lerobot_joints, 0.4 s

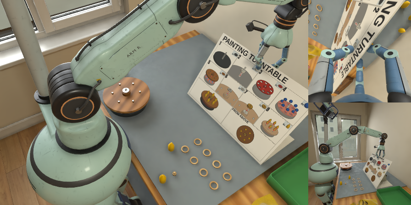R joints 10 48 54 -1 80 -12, 620 -113 261, -11 -1 -99, 99 4 -11, 34, tips 0 -24 147, 22 13 147, -22 12 147. Torso joints 321. Base. Camera -56 -487 844, 33 56 -76, 85 -53 -1
{"j1.pos": 9.9, "j2.pos": 48.2, "j3.pos": 53.8, "j4.pos": -0.7, "j5.pos": 80.1, "j6.pos": -12.0, "grip.pos": 24, "thumb_x.pos": 0.0, "thumb_y.pos": -23.8, "thumb_z.pos": 146.7, "index_x.pos": 22.2, "index_y.pos": 12.9, "index_z.pos": 146.6, "middle_x.pos": -21.6, "middle_y.pos": 12.4, "middle_z.pos": 146.9, "t1.pos": 321.2, "forward.pos": 0.0, "left.pos": 0.0, "turn_left.pos": 0.0}

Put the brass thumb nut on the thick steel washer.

{"j1.pos": 9.9, "j2.pos": 48.2, "j3.pos": 53.8, "j4.pos": -0.7, "j5.pos": 80.1, "j6.pos": -12.0, "grip.pos": 12, "thumb_x.pos": 0.0, "thumb_y.pos": -15.7, "thumb_z.pos": 146.7, "index_x.pos": 14.8, "index_y.pos": 9.1, "index_z.pos": 146.7, "middle_x.pos": -13.7, "middle_y.pos": 7.7, "middle_z.pos": 146.9, "t1.pos": 321.2, "forward.pos": 0.0, "left.pos": 0.0, "turn_left.pos": 0.0}
